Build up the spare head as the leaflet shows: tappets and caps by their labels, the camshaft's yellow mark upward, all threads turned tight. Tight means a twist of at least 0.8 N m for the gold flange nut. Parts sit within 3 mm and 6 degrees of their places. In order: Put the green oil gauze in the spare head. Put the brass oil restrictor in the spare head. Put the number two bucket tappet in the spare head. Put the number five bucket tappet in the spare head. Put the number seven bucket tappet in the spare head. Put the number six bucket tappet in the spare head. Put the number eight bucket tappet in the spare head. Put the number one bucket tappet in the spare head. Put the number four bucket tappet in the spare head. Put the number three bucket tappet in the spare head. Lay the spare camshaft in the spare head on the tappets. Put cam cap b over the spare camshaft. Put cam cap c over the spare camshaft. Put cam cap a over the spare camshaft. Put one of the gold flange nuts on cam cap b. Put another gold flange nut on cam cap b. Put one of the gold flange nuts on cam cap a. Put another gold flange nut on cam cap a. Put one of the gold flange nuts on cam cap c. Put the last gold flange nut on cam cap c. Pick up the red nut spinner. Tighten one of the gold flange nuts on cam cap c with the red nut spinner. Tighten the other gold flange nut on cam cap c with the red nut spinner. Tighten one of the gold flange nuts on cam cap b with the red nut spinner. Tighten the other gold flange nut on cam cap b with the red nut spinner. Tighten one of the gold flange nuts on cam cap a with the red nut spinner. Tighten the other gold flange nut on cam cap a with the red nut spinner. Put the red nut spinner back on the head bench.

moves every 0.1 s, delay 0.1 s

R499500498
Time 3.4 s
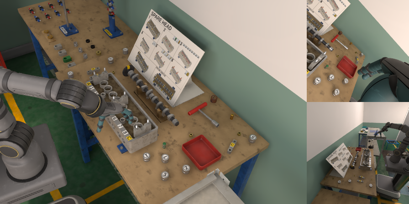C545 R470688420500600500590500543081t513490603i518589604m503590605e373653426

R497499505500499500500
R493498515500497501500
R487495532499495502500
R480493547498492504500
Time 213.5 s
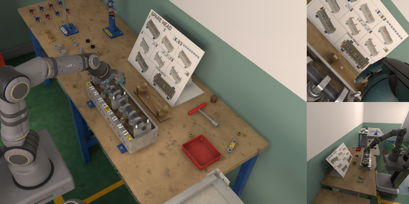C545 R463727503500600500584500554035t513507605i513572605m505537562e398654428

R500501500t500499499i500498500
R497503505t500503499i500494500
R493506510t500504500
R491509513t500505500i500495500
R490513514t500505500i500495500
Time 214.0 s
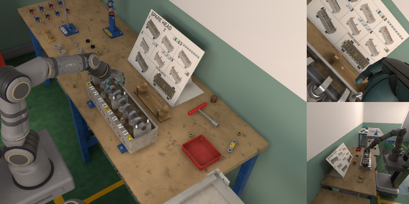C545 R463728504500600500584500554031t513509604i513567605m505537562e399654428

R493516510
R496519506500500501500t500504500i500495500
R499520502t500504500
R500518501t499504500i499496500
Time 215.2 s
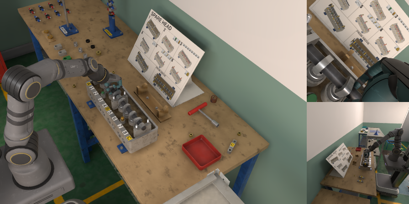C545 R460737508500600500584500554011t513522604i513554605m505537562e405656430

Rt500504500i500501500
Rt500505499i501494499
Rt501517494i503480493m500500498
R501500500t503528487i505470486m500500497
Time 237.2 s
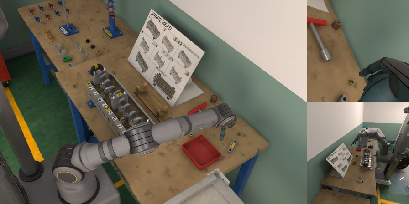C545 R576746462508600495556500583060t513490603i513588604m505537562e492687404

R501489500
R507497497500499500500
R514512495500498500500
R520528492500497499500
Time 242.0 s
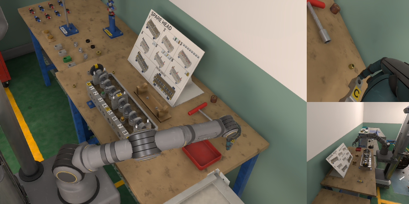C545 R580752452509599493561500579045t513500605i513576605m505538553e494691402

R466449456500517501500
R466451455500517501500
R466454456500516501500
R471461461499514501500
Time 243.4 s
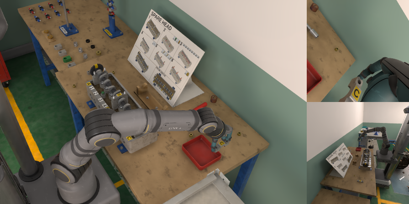C545 R561726429506599491582501558045t513500605i513576605m505538553e465662395

B497529500
B495540500
B494550500
B493557501
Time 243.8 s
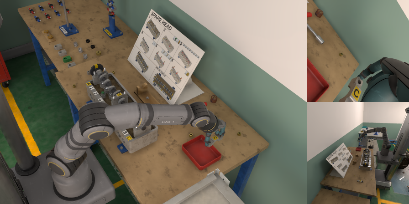C545 R555726437506599491582501558045t513500605i513576605m505538553e459662403

B492563501
B492567500
B492568500
B492567500
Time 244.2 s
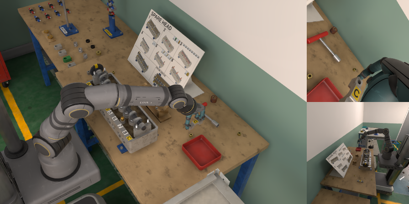C545 R538726457506599491582501558045t513500605i513576605m505538553e443662423

B492563500
B493558500
R501500499 B494550501
B495541501
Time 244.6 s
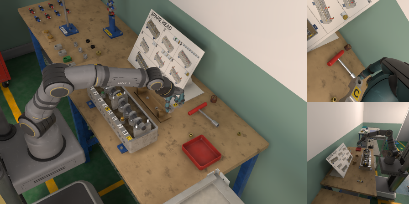C545 R521726478506599491582501558045t513500605i513576605m505538553e426662443

B496529500
B498517500
hold
hold
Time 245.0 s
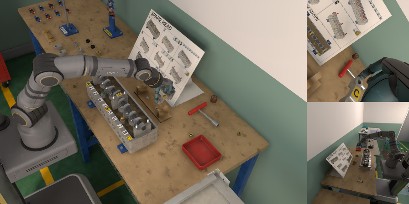C545 R513726489506599491582501558045t513500605i513576605m505538553e417662453

hold
hold
hold
hold
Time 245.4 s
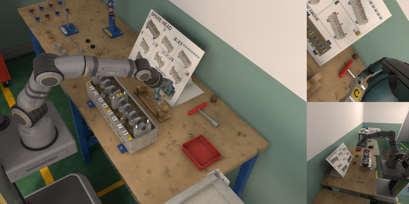C545 R513726489506599491582501558045t513500605i513576605m505538553e417662453

R500492500
R499484498
R493475490
R485471479500501500500
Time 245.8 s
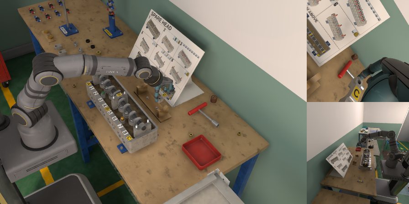C545 R512723488506599491581501558045t513500605i513576605m505538553e416662454

R476475465500502500500
R468482455500502500500
R463493449500503501500
R462502446
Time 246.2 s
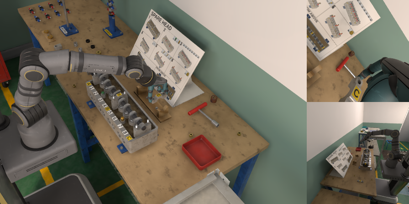C545 R503716476506599491583500556045t513500605i513576605m505538553e404657455

R464514449500503501500
R468522455
R477527468
R486527481
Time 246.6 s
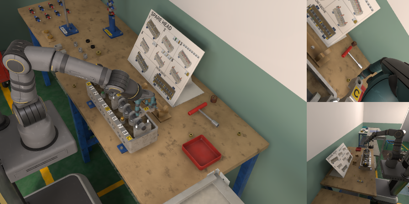C545 R493721462506599491584500554045t513500605i513576605m505538553e395654460

R494519491500501500500
R498511497
hold
hold
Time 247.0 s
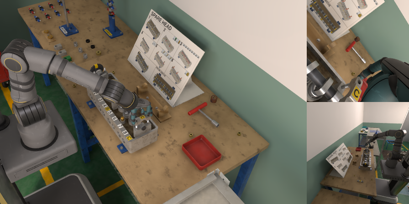C545 R491726460506599491584500554045t513500605i513576605m505538553e395654460

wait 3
R501500500
hold
hold
R501501500
R501503500
R500505501
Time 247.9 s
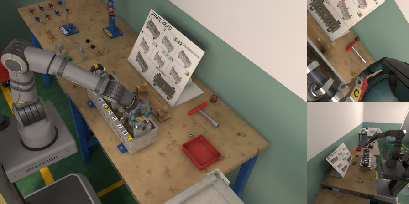C545 R491726459505599491584500554045t513500605i513576605m505538553e395654460

R500506501
R500506501
R501506500
R501507500
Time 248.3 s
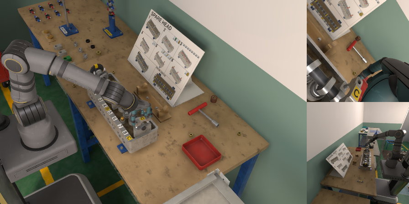C545 R491728460505599491584500554045t513500605i513576605m505538553e396654459

R501507500
R500507500
R500507500
R500507500
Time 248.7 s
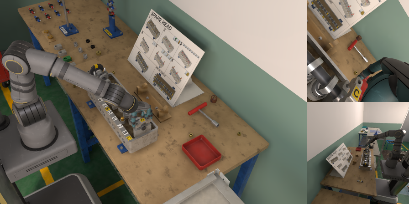C545 R491731460505599491584500554045t513500605i513576605m505538553e396654458

R500506500
R501506500
R501506500
R501507500
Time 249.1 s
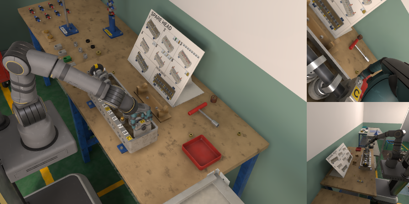C545 R491733460505599491584500554045t513500605i513576605m505538553e397655457

hold
hold
hold
hold
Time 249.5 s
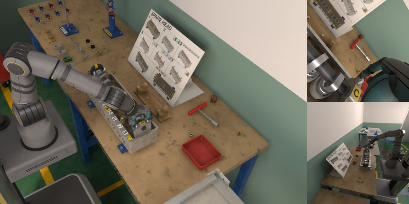C545 R491734460506599491584500554045t513500605i513576605m505538553e397655457

Rt501515501i501485500
Rt500505500i500495500
Rt500499500i500501500
Rt500499500i500501500
Rt500498500i500502500
Rt500498500i500502500
Rt500495499i500507500m500500501
Rt500494499i500509499m500499504
Rm500500505
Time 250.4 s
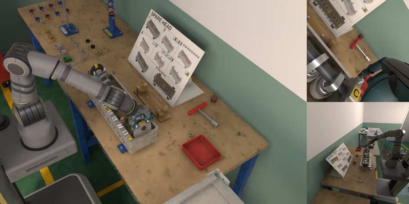C545 R491734460505599491584500554056t513493604i513585605m505538554e397655457

Rm500500505
Rm500500505
Rm500499504
Rm500499503
